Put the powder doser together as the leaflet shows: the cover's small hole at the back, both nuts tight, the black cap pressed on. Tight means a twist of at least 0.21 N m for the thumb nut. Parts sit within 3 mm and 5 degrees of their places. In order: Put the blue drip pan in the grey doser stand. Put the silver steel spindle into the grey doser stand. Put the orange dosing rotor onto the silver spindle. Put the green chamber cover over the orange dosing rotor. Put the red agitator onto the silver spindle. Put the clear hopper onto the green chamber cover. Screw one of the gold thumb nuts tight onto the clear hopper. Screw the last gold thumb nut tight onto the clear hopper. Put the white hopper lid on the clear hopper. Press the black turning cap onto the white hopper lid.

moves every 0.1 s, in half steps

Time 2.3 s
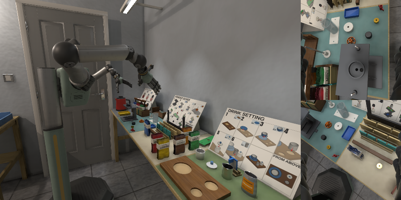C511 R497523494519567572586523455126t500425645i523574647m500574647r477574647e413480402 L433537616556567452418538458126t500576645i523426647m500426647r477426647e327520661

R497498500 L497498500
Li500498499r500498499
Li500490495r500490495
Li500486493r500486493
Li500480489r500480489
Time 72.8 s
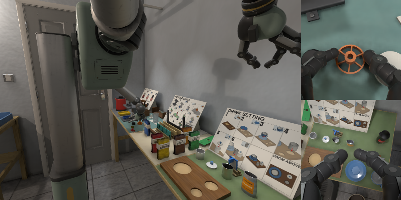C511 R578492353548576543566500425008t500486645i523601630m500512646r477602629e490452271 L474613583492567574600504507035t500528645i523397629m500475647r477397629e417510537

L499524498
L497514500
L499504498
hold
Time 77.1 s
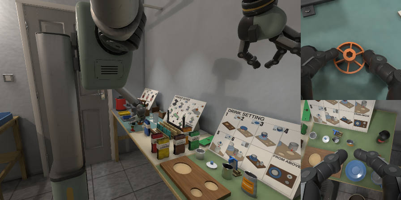C511 R578492353548576543566500425008t500486645i523601630m500512646r477602629e490452271 L475616582492566574600505506035t500527645i523398629m500474646r477398629e419512537

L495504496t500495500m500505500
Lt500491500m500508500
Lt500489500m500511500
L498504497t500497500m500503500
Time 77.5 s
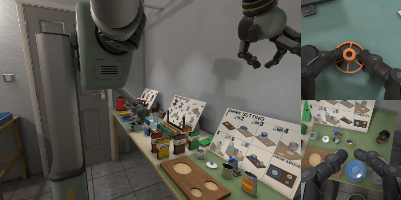C511 R578492353548576543566500425008t500486645i523601630m500512646r477602629e490452271 L475616582493566574600504506020t500520645i523398629m500482647r477398629e419511537

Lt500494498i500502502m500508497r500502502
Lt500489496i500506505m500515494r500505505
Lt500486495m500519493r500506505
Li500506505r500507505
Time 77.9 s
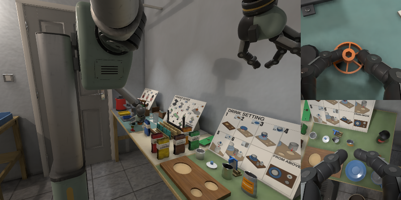C511 R578492353548576543566500425008t500486645i523601630m500512646r477602629e490452271 L475616582493566574600504506018t500519645i523402633m500483645r477402633e419511537

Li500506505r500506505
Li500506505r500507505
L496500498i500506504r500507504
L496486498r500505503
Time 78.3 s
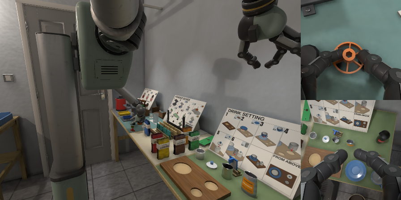C511 R578492353548576543566500425008t500486645i523601630m500512646r477602629e490452271 L474615582493567574600504506018t500519645i523410639m500484646r477413642e418511537

L497464500i500503502m500517493
L498434501t500490497i500505503m500511496
L498420501t500493498m500506498
L497444500i500503501m500507498
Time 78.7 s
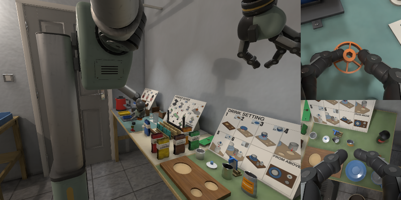C511 R578492353548576543566500425008t500486645i523601630m500512646r477602629e490452271 L474604582493567574600504506018t500519645i523414642m500484646r477416643e413506539

Lt500491497i500502501m500509497
Lt500493498i500503501m500508498
Li500504502m500507498
Lr500494496
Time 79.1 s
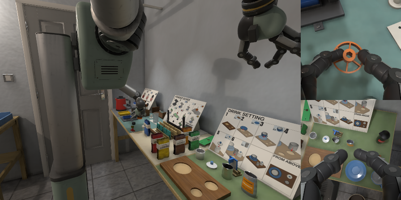C511 R578492353548576543566500425008t500486645i523601630m500512646r477602629e490452271 L474601582492567574600504506018t500519645i523418643m500484646r477416643e412505539

Li500503501
Li500501500
hold
hold
hold
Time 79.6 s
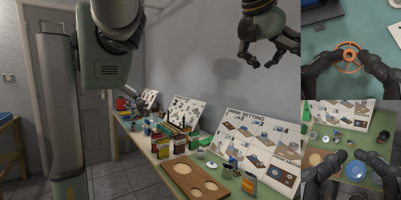C511 R578492353549576543566500425008t500486645i523601630m500512646r477602629e490452271 L474601582492567574600504506018t500519645i523420644m500484646r477414642e412505539

L491474504500502500500
L483446510500506500500
L473418517500512500500
L465396523499516498500
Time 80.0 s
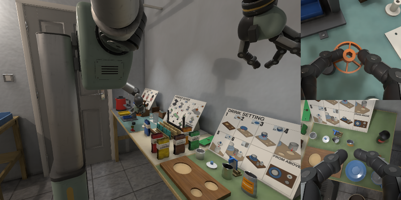C511 R578492353548576543566500425008t500486645i523601630m500512646r477602629e490452271 L471591584496567574600504501018t500519645i523420644m500484646r477414642e407497541

L457390532500518500500m500508497
L449394538500520500500t500492497i500501501m500510497
L444398542500524500500t500490496i500502501m500512496
L440400544500528500500t500492497m500510497r500497498
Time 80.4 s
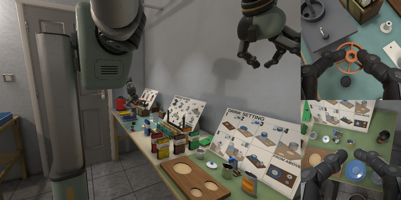C511 R578492353549576543566500425008t500486645i523601630m500512646r477602629e490452271 L463571591506567574599504488014t500517645i523420644m500486645r477414642e393469542

L436404548500530500500t500493498m500509497
L431412551499530498500t500492497m500511495
L429414555500532497500t500491497i500501500m500513495
L429420555502534499500t500490496m500515494
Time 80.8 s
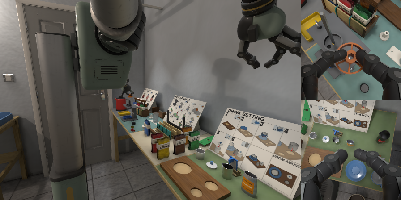C511 R578492353549576543566500425008t500486645i523601630m500512646r477602629e490452271 L447548603525567570593504464011t500516644i523422645m500487645r477415642e386438533

L437450546502530499500
L452480536500522500500t500491497m500513495
L473496520500512500500t500492497m500511496
Lt500496499m500505498
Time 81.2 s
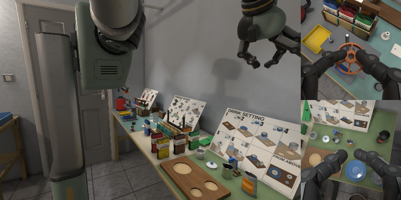C511 R578492353549576543566500425008t500486645i523601630m500512646r477602629e490452271 L438542611535566566586505449011t500516644i523423645m500487645r477415642e386431529

L497500500i500499500
Li500498500m500506498r500496497
L501498502
L507500520500504500500
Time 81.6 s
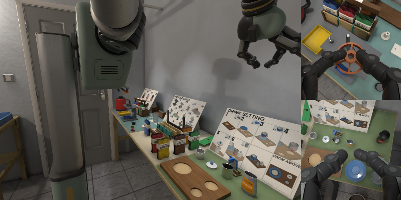C511 R578492353549576543566500425008t500486645i523601630m500512646r477602629e490452271 L437542611536566566586504448012t500516644i523421645m500487645r477415642e386431529

L515504541498508501500
L521506552497510502500
L518506549498508504500
L511510529500506503500
